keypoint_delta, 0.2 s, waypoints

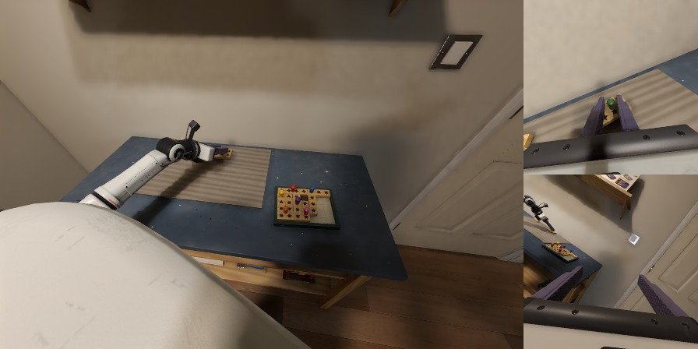R 467 282 -90, -6 7 100, 91 -40 8, 128. L -170 481 623, 39 56 73, 89 0 -46, 27. Base. Head 33 46. Camera 525, 0 71 70, 100 0 0

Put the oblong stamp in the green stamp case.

R500500500500500500500500500 L500500500476500512524500487 B500500500
